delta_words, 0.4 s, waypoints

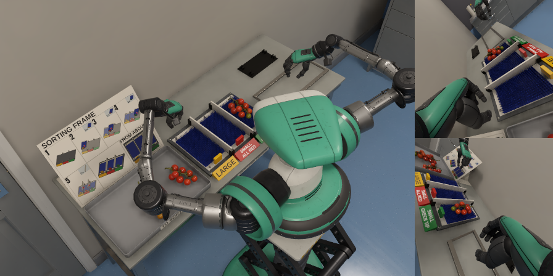R 312 1149 1264, -17 99 3, -97 -17 18, 26, tips 15 26 124, 21 68 125, 4 67 125, -13 68 121, -27 70 109. L -186 1168 1029, -8 99 7, -61 1 -79, 10, tips 15 -29 124, 15 -64 125, 6 -44 74, -10 -40 66, -21 -39 60. Base. Camera 2189, -4 78 63, 100 5 0

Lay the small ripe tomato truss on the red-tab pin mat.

R right 0 tipaway 0 close 1t500500500i500499499m500500500r500501500l500501500 L left 72 up 5 near 72 tipnear 4 cw 1 tipright 5t500500500i499500500m500500500r500499499l499500499 B499500500
